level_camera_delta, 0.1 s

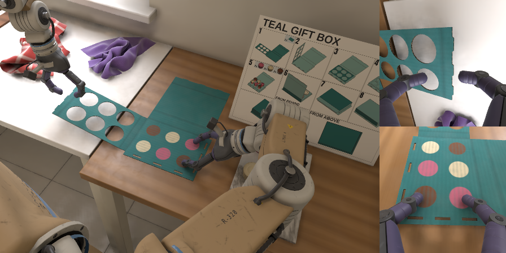R 51 694 505, -68 67 28, 38 0 92, 61, tips 0 -39 146, 0 38 146. L -297 646 646, 18 98 -8, -91 19 37, 43, tips 0 30 130, 0 -30 131. Base. Camera 710, 5 76 65, 100 -6 0

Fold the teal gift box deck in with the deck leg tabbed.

R500509498499500499497t500502501i500500500 L501511500495500487499t500500500i500500500 B500500500
